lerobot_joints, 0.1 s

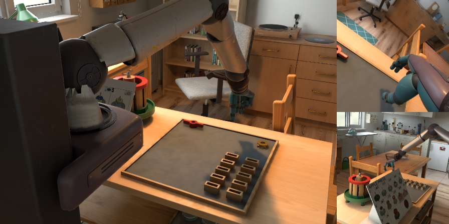R joints 27 73 19 62 -13 12 -14, 737 -156 117, -1 0 -100, 100 -1 -1, 62, tips 15 8 124, 24 85 126, 6 85 126, -10 40 66, -22 39 59. Torso joints 841. Base. Camera -424 -427 651, 82 39 -41, 43 -90 1
{"j1.pos": 26.5, "j2.pos": 73.3, "j3.pos": 18.8, "j4.pos": 61.5, "j5.pos": -13.2, "j6.pos": 12.2, "j7.pos": -14.0, "grip.pos": 65, "thumb_x.pos": 15.0, "thumb_y.pos": 8.0, "thumb_z.pos": 124.3, "index_x.pos": 24.1, "index_y.pos": 85.4, "index_z.pos": 125.8, "middle_x.pos": 6.4, "middle_y.pos": 85.4, "middle_z.pos": 125.7, "ring_x.pos": -10.2, "ring_y.pos": 40.2, "ring_z.pos": 66.0, "little_x.pos": -21.6, "little_y.pos": 38.6, "little_z.pos": 59.1, "t1.pos": 841.0, "forward.pos": 0.0, "left.pos": 0.0, "turn_left.pos": 0.0}

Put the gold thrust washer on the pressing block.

{"j1.pos": 33.9, "j2.pos": 80.3, "j3.pos": 24.9, "j4.pos": 53.0, "j5.pos": -15.1, "j6.pos": 15.8, "j7.pos": -22.2, "grip.pos": 65, "thumb_x.pos": 15.1, "thumb_y.pos": 8.2, "thumb_z.pos": 124.3, "index_x.pos": 24.0, "index_y.pos": 85.5, "index_z.pos": 125.7, "middle_x.pos": 6.3, "middle_y.pos": 86.2, "middle_z.pos": 125.7, "ring_x.pos": -10.2, "ring_y.pos": 40.8, "ring_z.pos": 65.6, "little_x.pos": -21.3, "little_y.pos": 38.7, "little_z.pos": 59.1, "t1.pos": 841.0, "forward.pos": 0.0, "left.pos": 0.0, "turn_left.pos": 0.0}
